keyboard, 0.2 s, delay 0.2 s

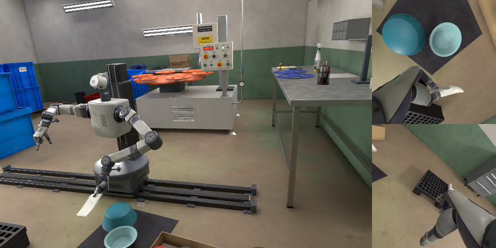R -1076 613 1624, 0 100 0, -31 0 -95, 71, tips 15 -12 123, 15 104 124, 6 44 74, -10 40 67, -21 39 60. L -604 821 1257, -45 30 -84, -14 -95 -26, 0, tips 16 -36 125, 19 -49 125, 6 -45 63, -10 -43 56, -22 -42 51. Base. Camera 1146, -2 30 95, 100 7 0

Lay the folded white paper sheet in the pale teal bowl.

L> d38 f23 s7
